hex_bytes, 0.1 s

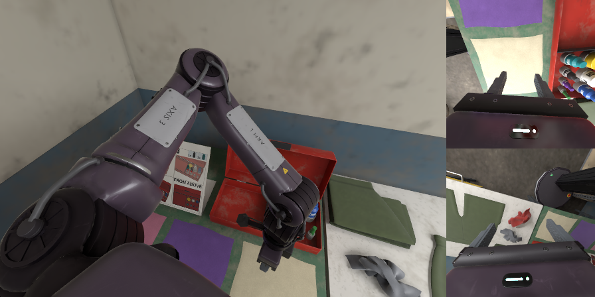R 438 359 -126, 0 100 1, -100 0 -4, 110. L 126 601 202, 0 100 1, 47 0 88, 60. Base. Head 43 43. Camera 771, 0 68 73, 100 0 0

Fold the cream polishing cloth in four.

7FA8077FD80080080000080880180180080080074F7B27BA801800800
